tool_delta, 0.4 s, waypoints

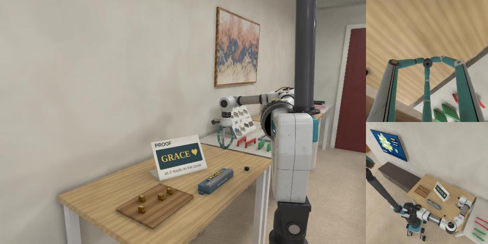R 268 480 1475, -1 100 7, 37 -6 93, 20, tips 0 -14 199, 15 9 199, -14 9 200. Base. Camera 544, 0 21 98, 100 0 0

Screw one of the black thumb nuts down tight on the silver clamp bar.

R470402459471511436485t500511497i486494496m515491494 B500500500
